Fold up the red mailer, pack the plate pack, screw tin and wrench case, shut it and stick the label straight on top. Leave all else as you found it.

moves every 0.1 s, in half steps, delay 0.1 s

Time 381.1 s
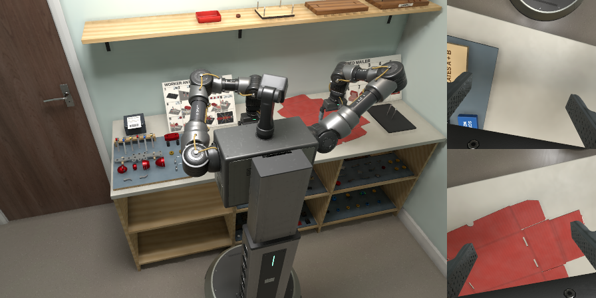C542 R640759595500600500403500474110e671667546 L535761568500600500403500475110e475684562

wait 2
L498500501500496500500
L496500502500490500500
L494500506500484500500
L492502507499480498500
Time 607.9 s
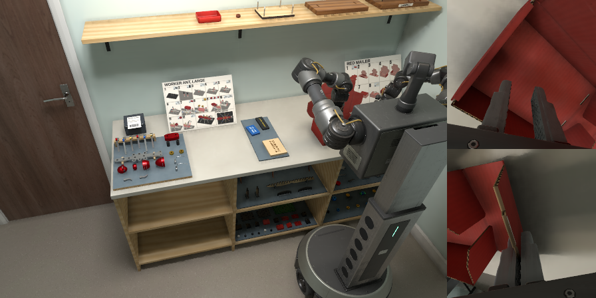C542 R722798643460588476587545521002e791707622 L653782624504597525573481566025e596688597

L541494507496468484500
L542496509494470485500
L543498511493470483500
L549498514491470484500
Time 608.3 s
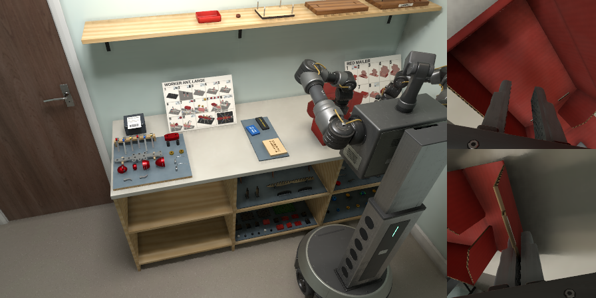C542 R722798643460588476587545521002e791707622 L663781626510597522551476583025e601691599

L552496515489470483500
L556498515489472483500
L554500516489472483500
L554498516489472483500
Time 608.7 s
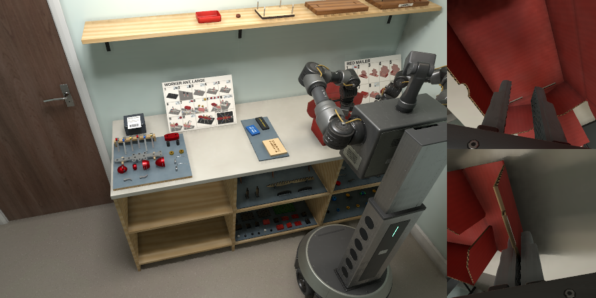C542 R722798643460588476587545521002e791707622 L674780629517597517529479593025e606696600

L553498514489472483500e528516505
L554498516489472483500
L555500517489472483500
L558502518489472483500
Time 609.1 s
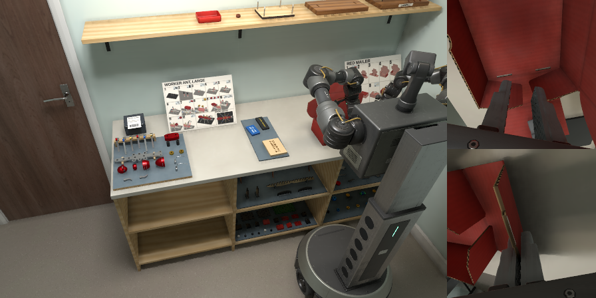C542 R722798643460588476587545521002e791707622 L684780632524596513510484598025e611698601

L560504517489472483500
L560514517489474483500
L556524519490478485500
L552536519491480489500
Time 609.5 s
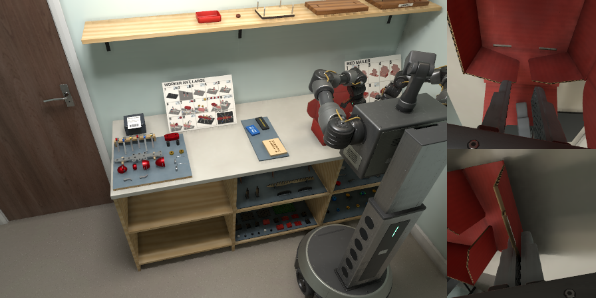C542 R722798643460588476587545521002e791707622 L696782636533594510489493599025e619705601

L548546517492484490500
L543552513495488491500
L535554510497492495500
L522546506499494498500
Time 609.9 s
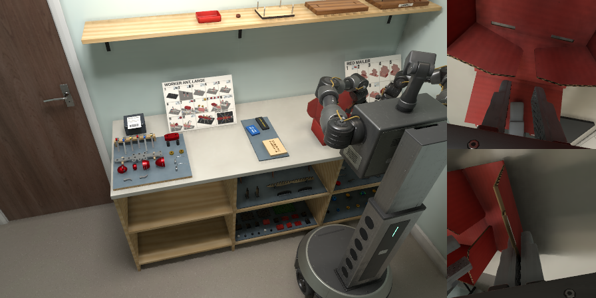C542 R722798643460588476587545521002e791707622 L706792639538592509478500598025e628714601

L508534502
L501518502
L498506501
hold
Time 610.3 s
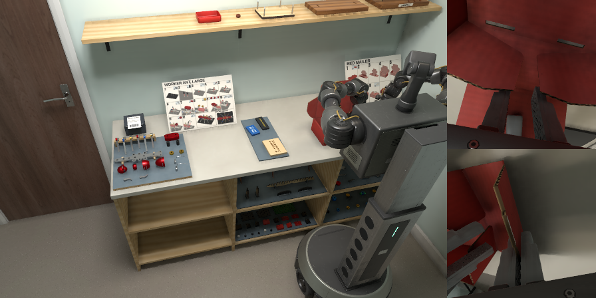C542 R722798643460588476587545521002e791707622 L708798640538592509476500597025e632719600

hold
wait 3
L497498499
hold
hold
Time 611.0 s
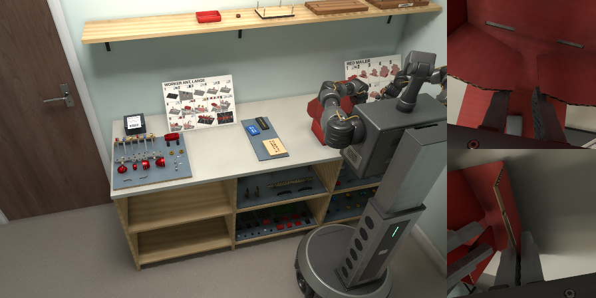C542 R722798643460588476587545521002e791707622 L708798639538592509476500597025e632719600

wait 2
L498502501500502500500
L495508503498502501500
L488514500497502504500
L482518496498502505500
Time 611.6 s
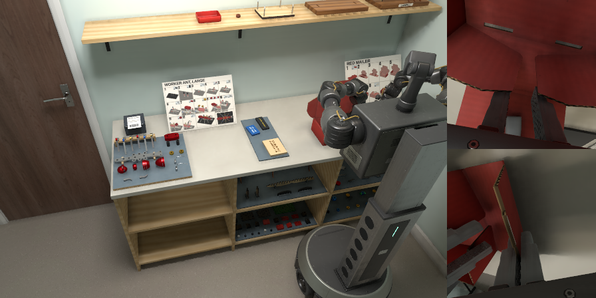C542 R722798643460588476587545521002e791707622 L707799640538592508477500597025e632719600

L478520494499500507500
L476522493499500510500
L473522492499500510500
L473522492499500510500e498498501
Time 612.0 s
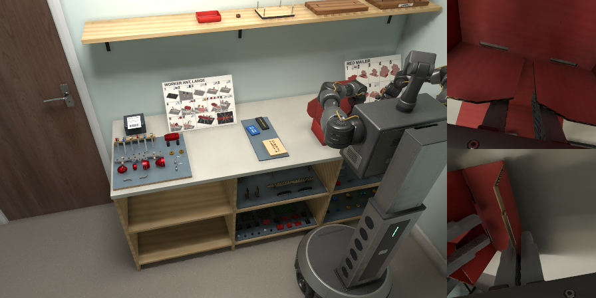C542 R722798643460588476587545521002e791707622 L703803639532594507478500598025e632721600

L474520494496500509500
L478516494496500509500
L480512497498500508500
L482510496499500507500
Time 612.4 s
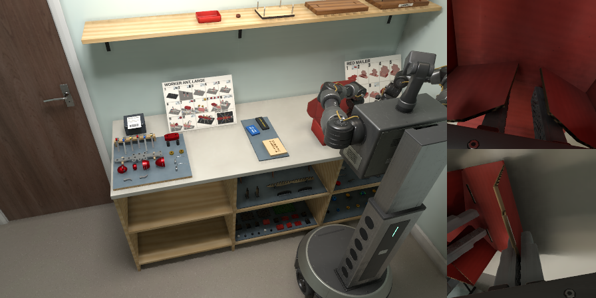C542 R722798643460588476587545521002e791707622 L698807638527596505478501597025e633720599

L486510496
L494508497499500503500
L497506499
hold
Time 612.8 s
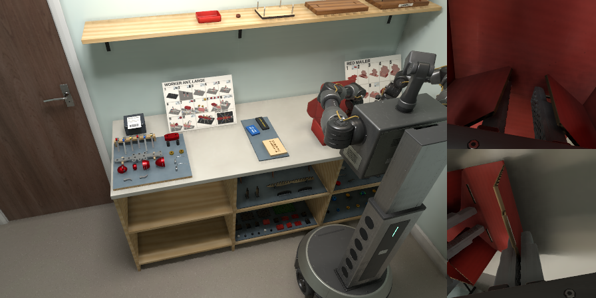C542 R722798643460588476587545521002e791707622 L695809637523597505478501597025e633721599

hold
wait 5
L501502497
L501508497
L500514500
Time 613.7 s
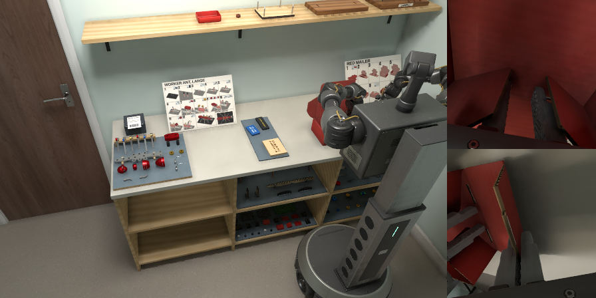C542 R722798643460588476587545521002e791707622 L695809637523597505478500597026e633721599

L500516500
hold
hold
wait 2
R500500500 L500518500
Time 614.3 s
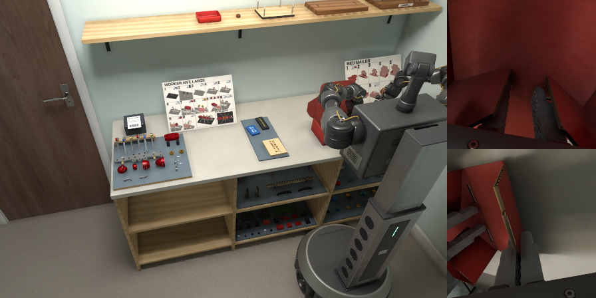C542 R722798643460588476587545521002e791707622 L695809637523597505478500597025e633721599

R499496498
R497494499 L500516500
R497492499
R496492497
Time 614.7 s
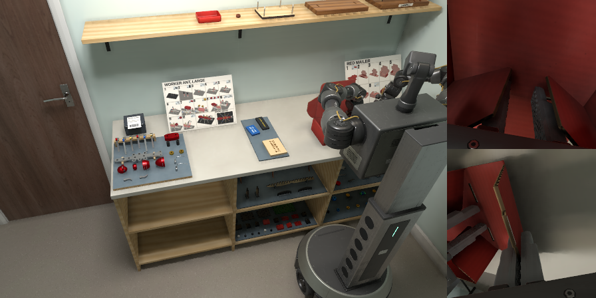C542 R721797643460589476587545521002e791707622 L695809637523597505478500598025e633721599

R496490497499500498500
R495490498501500497500
R496490500
R496490500
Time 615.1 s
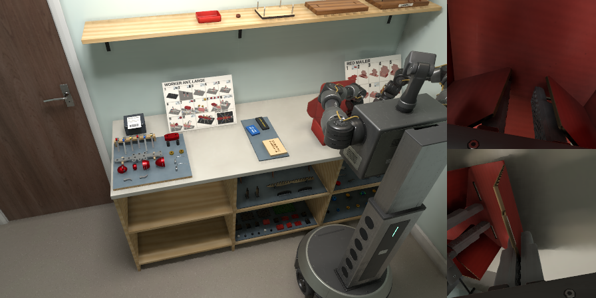C542 R721795643462589477588543521002e791705622 L695809637523597505478500598025e633721599

R496488500499500498500
R496488502501500497500
R496488500
R496490500
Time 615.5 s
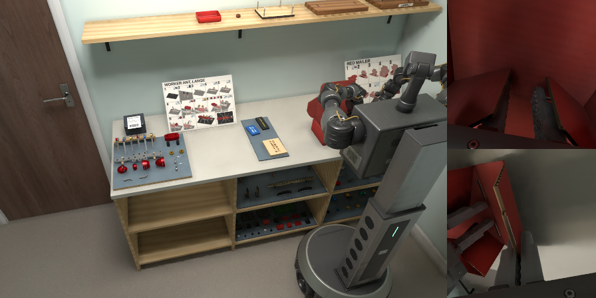C542 R720793642462590477588542521002e790704623 L695809637523597505478500598025e633721599

R494490501501500497500
R494490501
R494488501501500497500
R494488501
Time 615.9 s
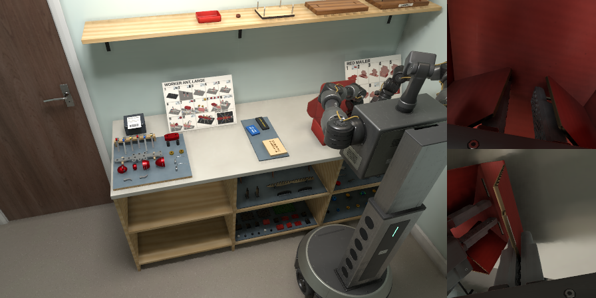C542 R718791642464590477589541521002e789703623 L696809637523597505478500598025e633721599

R494490501501500497500
R494490501
R494490501501500497500
R494490501
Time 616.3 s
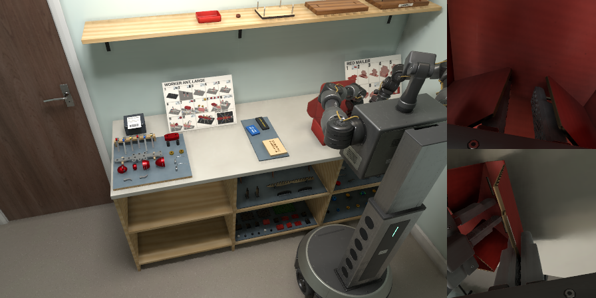C542 R717789642465591477589539521002e788701624 L696809637523597505478500598025e633721599

R494490501501500497500
R494492501501500497500
R493492499501500497500
R493492499501500497500
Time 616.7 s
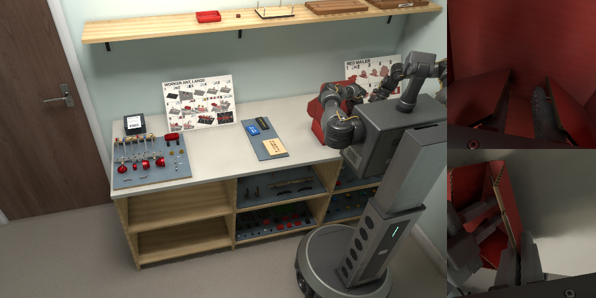C542 R715787641467592478590537521002e786700624 L696809637523597505478500598025e633721599

R492492498501500497500
R490492499501500497500
R490492499
R493492499499500498500
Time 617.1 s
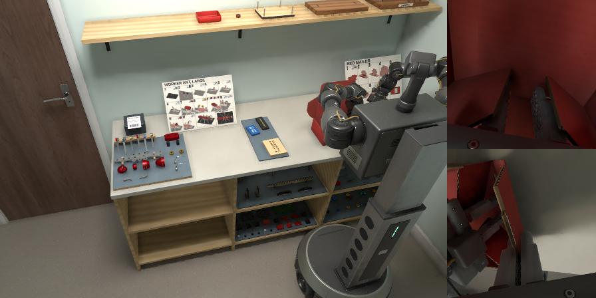C542 R713785641470593479591535521002e784699626 L696809637523597505478500598025e633721599

R496492500
R496494500
R498494501
hold
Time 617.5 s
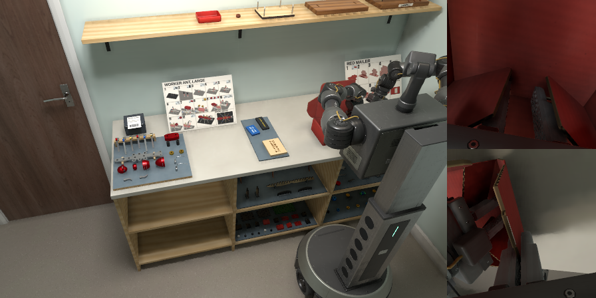C542 R712785641470593479592534521002e783698626 L696809637523597505478500598025e633721599

hold
R504500503 L499508498501500502491
R504502503 L497500499501500502475
R501502502 L497492499
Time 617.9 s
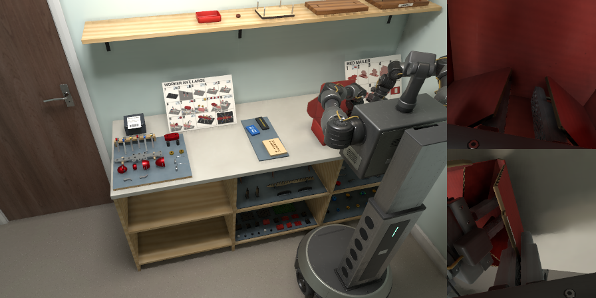C542 R712785641470593478591534521002e783698626 L695809637522597505478499598025e633721599

L493486499
L485486497
R499500498 L477488495
L464492493499498503500
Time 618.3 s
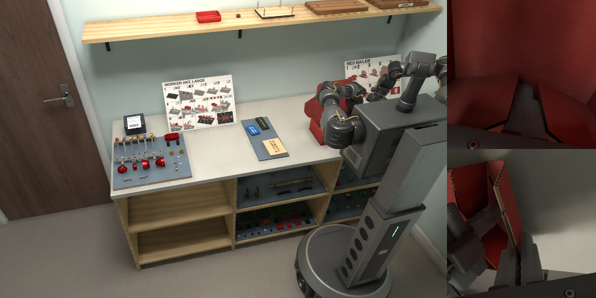C542 R712785641470593478591535521002e783698626 L693807636522597505478500598000e631720600

L451496490498500505500
L438500486498500505500
L431500483498500505500
L424500482498500505500
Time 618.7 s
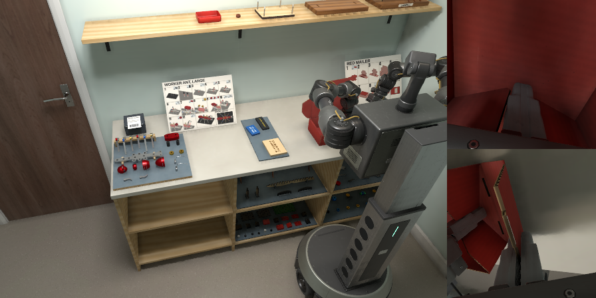C542 R712785641470593478591535521002e783699626 L683806634519598505477499597000e622718601

L424498482498500505500
L425502484498500505500e436488496
L430504484498500505500
L441508484498500505500
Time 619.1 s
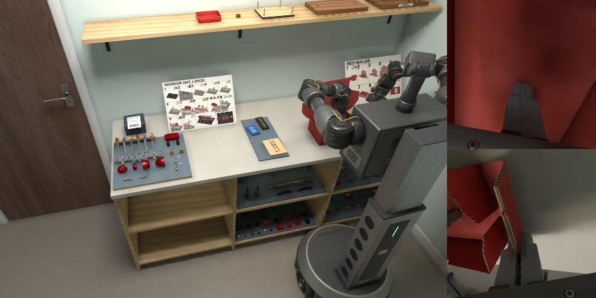C542 R712785641470593478591535521002e783698626 L667806631515599504477499597000e607717601

L452510488497500504500
L465510490
L477508495
L486508496
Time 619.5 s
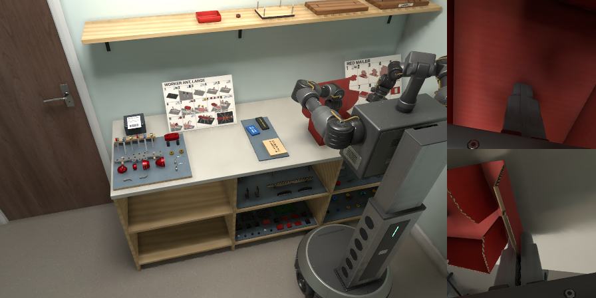C542 R712785641470593478591535521002e783698626 L658808629514599503477500597000e598717600

L492508498
hold
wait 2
L495508498
L496512497
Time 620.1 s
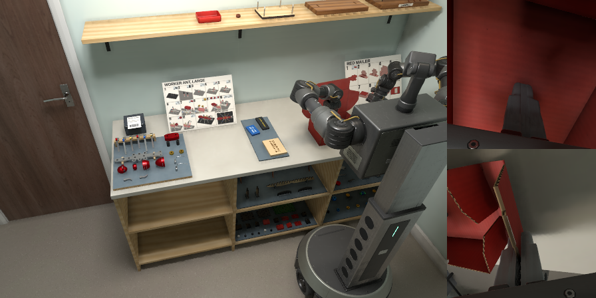C542 R712785641470593478591535521002e783699626 L657808629514599504478500597000e597718599

L496514497
L496516497
hold
L495516498
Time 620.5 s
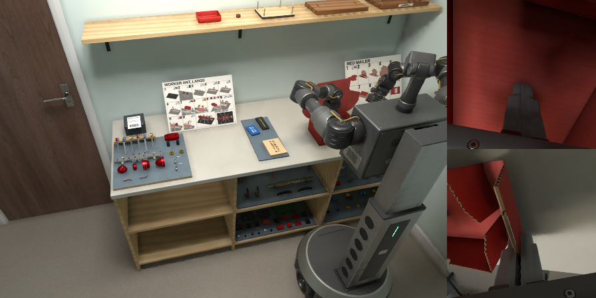C542 R712785641469593478591535521002e783699626 L657808628514599504478499597000e597718599

hold
hold
R498506501501500497500 L495516498499500503500
R494512501
R488504500503500494500
